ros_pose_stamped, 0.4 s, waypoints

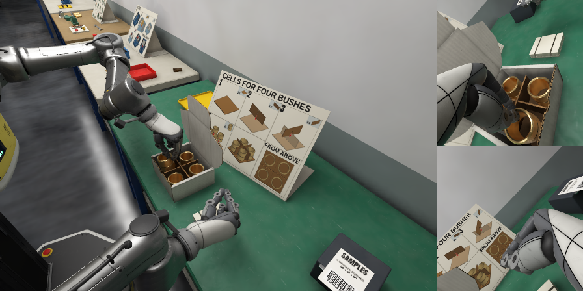R 640 -381 145, 51 84 -18, 86 -52 0, 0, tips 17 44 135, 18 55 136, 7 47 71, -11 46 63. L 568 -124 86, 0 0 -100, -81 59 0, 0, tips 17 -44 134, 18 -57 135, 7 -49 68, -11 -47 60. Base. Camera 464 -737 624, 32 71 -63, 91 -41 0
right_pose: {position: {x: 0.6398, y: -0.3812, z: 0.1447}, orientation: {x: -0.668, y: -0.377, z: -0.559, w: 0.315}}
right_gripper: {position: 0.0000}
right_thumb: {thumb_x: 0.0174, thumb_y: 0.0441, thumb_z: 0.1351}
right_index: {index_x: 0.0179, index_y: 0.0553, index_z: 0.1356}
right_middle: {middle_x: 0.0070, middle_y: 0.0473, middle_z: 0.0714}
right_ring: {ring_x: -0.0108, ring_y: 0.0456, ring_z: 0.0635}
left_pose: {position: {x: 0.5676, y: -0.1244, z: 0.0859}, orientation: {x: 0.454, y: -0.891, z: -0.001, w: 0.001}}
left_gripper: {position: 0.0000}
left_thumb: {thumb_x: 0.0175, thumb_y: -0.0439, thumb_z: 0.1337}
left_index: {index_x: 0.0177, index_y: -0.0575, index_z: 0.1350}
left_middle: {middle_x: 0.0071, middle_y: -0.0487, middle_z: 0.0680}
left_ring: {ring_x: -0.0108, ring_y: -0.0471, ring_z: 0.0601}
base: {forward: 0.0000, left: 0.0000, turn_left: 0.000}

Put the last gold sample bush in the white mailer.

right_pose: {position: {x: 0.6394, y: -0.3812, z: 0.1451}, orientation: {x: -0.667, y: -0.379, z: -0.559, w: 0.314}}
right_thumb: {thumb_x: 0.0184, thumb_y: 0.0491, thumb_z: 0.1341}
right_index: {index_x: 0.0189, index_y: 0.0523, index_z: 0.1346}
right_middle: {middle_x: 0.0070, middle_y: 0.0468, middle_z: 0.0761}
right_ring: {ring_x: -0.0108, ring_y: 0.0443, ring_z: 0.0678}
left_pose: {position: {x: 0.5679, y: -0.1289, z: 0.0599}, orientation: {x: 0.455, y: -0.891, z: 0.001, w: 0.001}}
left_gripper: {position: 0.0003}
left_thumb: {thumb_x: 0.0254, thumb_y: -0.0737, thumb_z: 0.1188}
left_index: {index_x: 0.0237, index_y: -0.0303, index_z: 0.1210}
left_middle: {middle_x: 0.0069, middle_y: -0.0476, middle_z: 0.0694}
left_ring: {ring_x: -0.0107, ring_y: -0.0464, ring_z: 0.0604}
base: {forward: 0.0004, left: 0.0001, turn_left: 0.001}
